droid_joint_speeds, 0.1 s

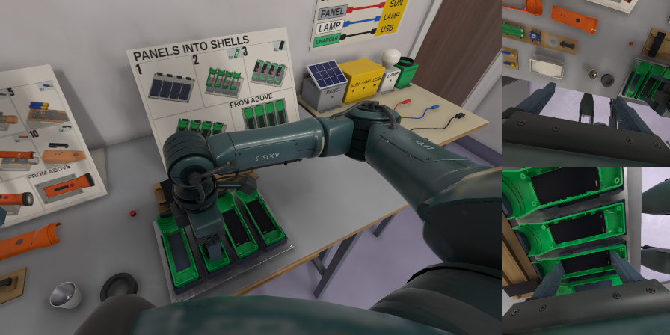R joints 68 29 -82 116 -109 96 -5, 357 -65 37, 1 1 -100, -100 0 -1, 85. L joints 118 56 -96 119 -68 97 -116, 367 216 244, 0 0 -100, 0 -100 0, 110. Torso joints 367. Base. Head -26 46. Camera 101 -36 476, 63 -31 -72, -44 -90 0

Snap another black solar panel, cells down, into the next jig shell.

[0.00, 0.02, 0.00, 0.02, -0.01, -0.01, -0.02, 0.09, 0.00, 0.00, 0.00, 0.01, 0.00, 0.00, 0.01, 0.00, 0.000, 0.000, 0.000, 0.00, 0.00, 0.00]
